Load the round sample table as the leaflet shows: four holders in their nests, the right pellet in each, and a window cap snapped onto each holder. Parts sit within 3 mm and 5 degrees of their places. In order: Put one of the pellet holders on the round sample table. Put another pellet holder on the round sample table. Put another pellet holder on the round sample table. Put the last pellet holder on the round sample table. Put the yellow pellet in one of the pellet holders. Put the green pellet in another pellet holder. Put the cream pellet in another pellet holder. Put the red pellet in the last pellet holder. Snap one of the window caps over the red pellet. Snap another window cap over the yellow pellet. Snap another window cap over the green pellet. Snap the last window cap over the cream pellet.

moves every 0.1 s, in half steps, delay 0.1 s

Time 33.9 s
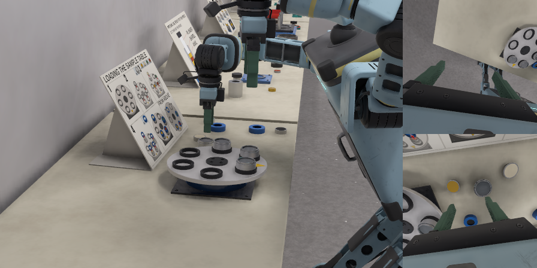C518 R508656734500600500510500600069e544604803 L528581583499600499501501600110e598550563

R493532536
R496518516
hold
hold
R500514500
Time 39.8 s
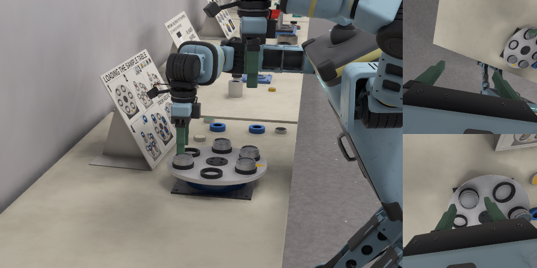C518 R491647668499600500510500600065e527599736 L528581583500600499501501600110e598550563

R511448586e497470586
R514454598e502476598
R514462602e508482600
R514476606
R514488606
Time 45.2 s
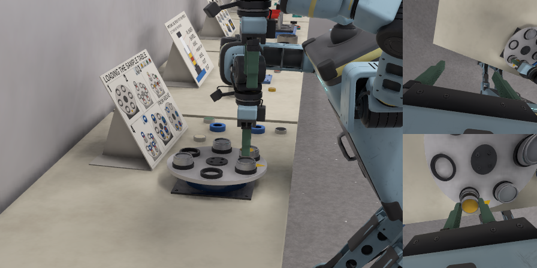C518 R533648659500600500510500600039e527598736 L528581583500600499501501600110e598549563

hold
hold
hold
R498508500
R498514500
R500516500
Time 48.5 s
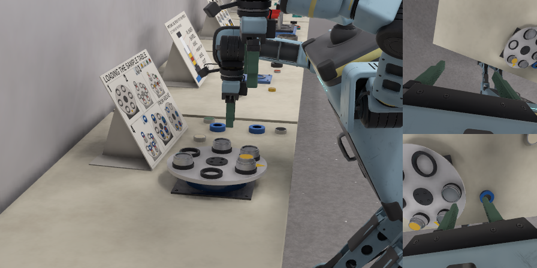C518 R523645713500600499510501600057e535600789 L527581583500600499501501600110e598550563

R482520604e559506581
R484518604
R484516604
R484516606
R484514606
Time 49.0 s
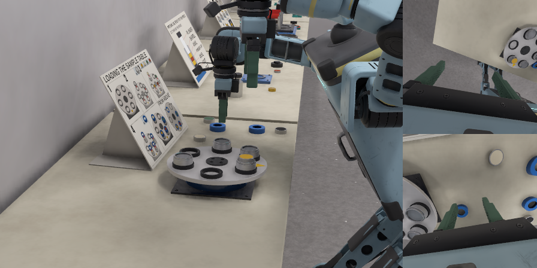C518 R519650741500600499510501600057e552603811 L528581583500600499501501600110e598550563

R486514606
R486516604
R486516606
R486516606
R488516606
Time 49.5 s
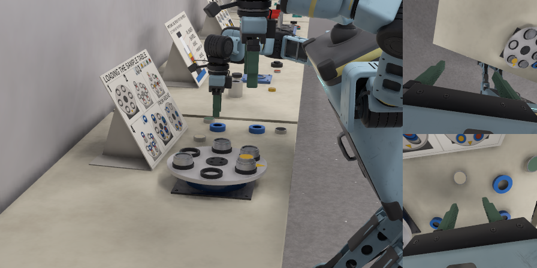C518 R515654770500600499510501600057e570606824 L528581583500600499501501600110e598550563

R488516604e548498521
R490518604e542496517
R488520604e540500515
R490522602e530502510
R490522594
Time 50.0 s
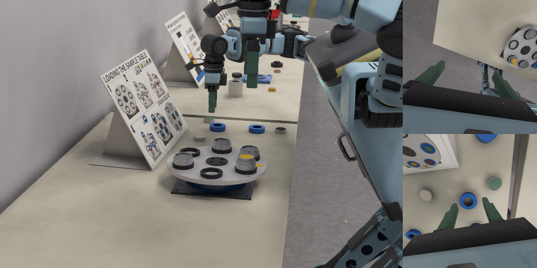C518 R512659798500600499510500600057e582606830 L528581583500600499501501600110e598550563

R491520574
R493516550
R498510526
R500504508
hold
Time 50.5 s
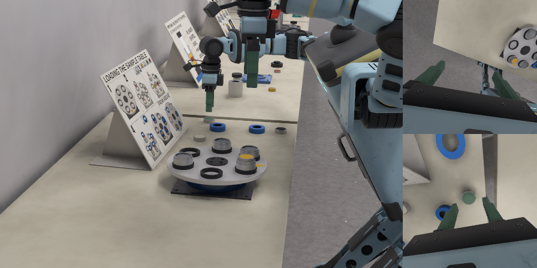C518 R510664815500600499510500600057e586607831 L527581583500600499501501600110e598550563

hold
hold
R498516496
R496534494
R496542496
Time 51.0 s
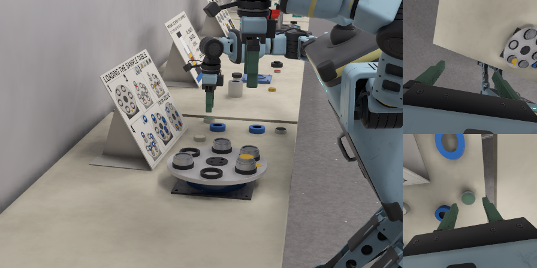C518 R510665815500600500510500600057e585607831 L528581583500600499501501600110e598550563

R498540498
R498528498
R500514500500500500460
R500506500500500500460
R500504500500500500460
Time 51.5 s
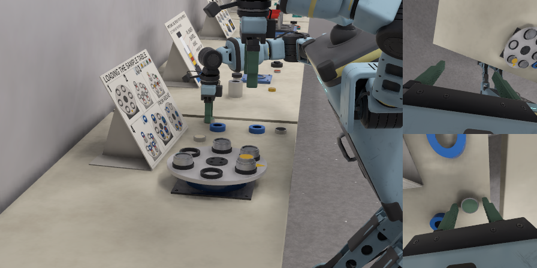C518 R509673814500600500510500600050e584609830 L528581583500600499501501600110e598550563

R500502500500500500461
hold
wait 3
R500476500
R500452496
R500448474
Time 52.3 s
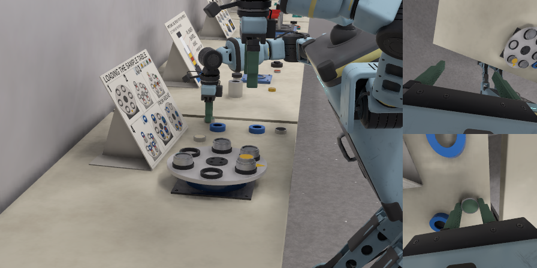C518 R509672814500600500510500600038e584609830 L527581583500600499501501600110e598550563

R505460448
R505468420
R506474402e474490492
R508476392
R508476390
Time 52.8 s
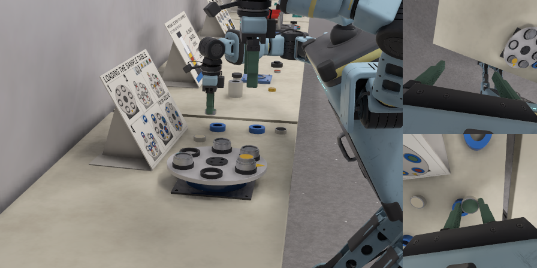C518 R510661798500600500510500600038e581607829 L528581583500600499501501600110e598550563

R508476390
R508472392
R508472392e441488469
R508472392
R508472392
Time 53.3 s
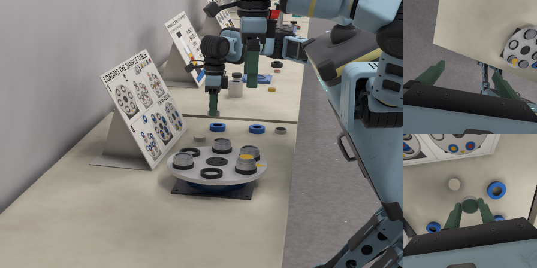C518 R512654769500600500510500600038e568606823 L527581583500600499501501600110e598550563

R508472392
R508474392
R508476390e431482435
R508480390e433478427
R508482390
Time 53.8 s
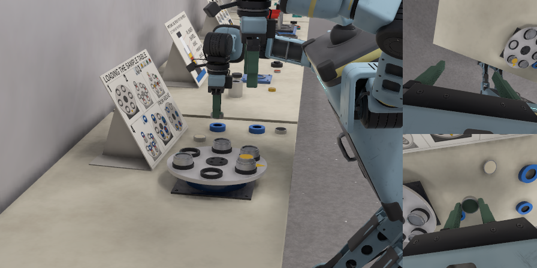C518 R515647740500600500510500600038e549602808 L527581583500600499501501600110e598550563

R508486390
R506490390
R508500392
R508508398
R505518422e473500432
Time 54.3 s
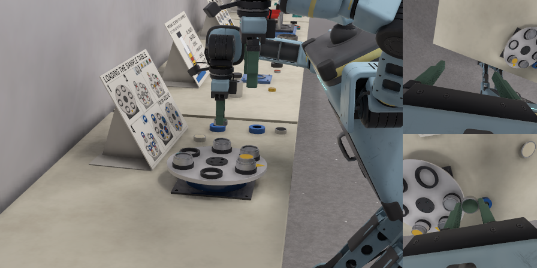C518 R517644710500600500510500600038e533600785 L527581583500600499501501600110e598550563

R503520448
R502514476
hold
hold
hold
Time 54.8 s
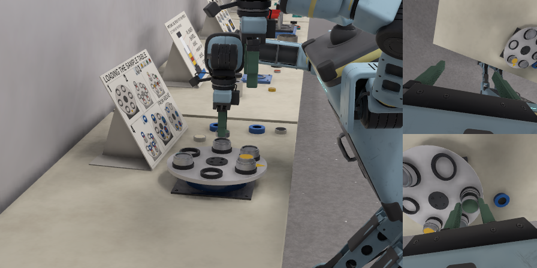C518 R518648698500600500510500600038e529600774 L527581583500600499501501600110e598550563

R498508500
R498514502
R498516502
R500514502
R500514500
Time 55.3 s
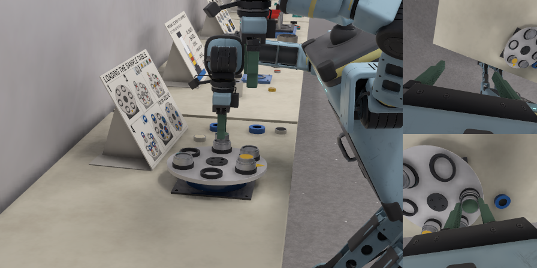C518 R517650698500600500510500600038e529602775 L527581583500600499501501600110e598550563

R500512500
hold
hold
R500500500500500500514
hold
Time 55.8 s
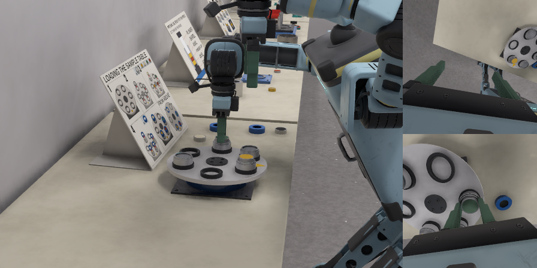C518 R518652698500600500510500600038e529603775 L528581583500600499501501600110e598550563

R500498500
R500494500
R500476500
R500460502
R496454516
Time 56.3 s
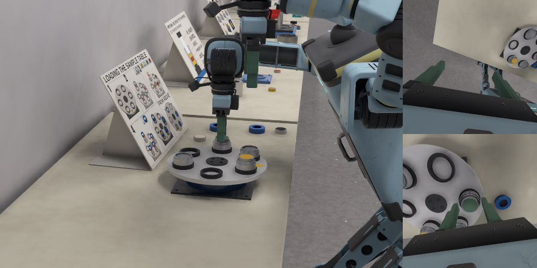C518 R517650698500600500510500600052e529602775 L527581583500600499501501600110e598550563

R491460534500500500505
R485474560
R479490582e529496570
R476508594e535506577
R476520596e539512575
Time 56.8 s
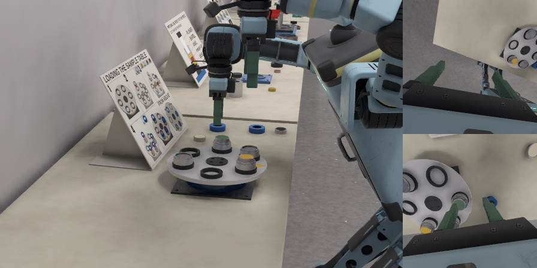C518 R514642710500600500510500600057e533598785 L528581583500600499501501600110e598550563

R478532592
R477536590
R479544590
R479544590
R481542590
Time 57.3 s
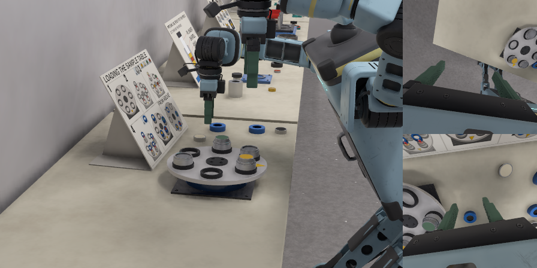C518 R508650735500600500510500600057e544604803 L527581583500600499501501600110e598550563

R481538590
R479536590e543510541
R481534582e539506535
R485528562e528508522
R489524540e518506514
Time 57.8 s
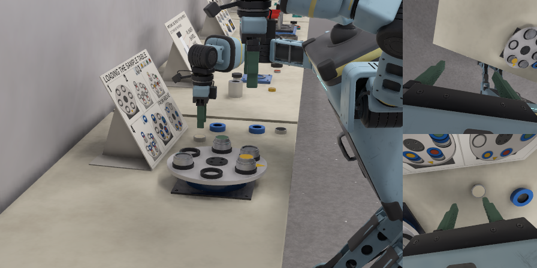C518 R503660759500600500510500600057e556608815 L528581583500600499501501600110e598550563

R494514520
hold
R500498500
hold
hold
hold
